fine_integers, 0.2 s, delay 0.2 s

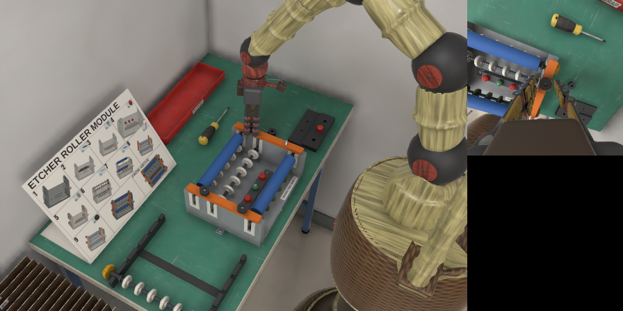R 550 -137 138, 0 0 -100, 39 -92 0, 42. Base. Camera 95 818 1232, 31 -57 -76, -88 -48 0
54990,-13736,13850,30789,6232,-17,4208,0,0,0

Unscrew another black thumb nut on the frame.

54974,-13754,13814,30702,-6636,-42,4211,18,-5,1
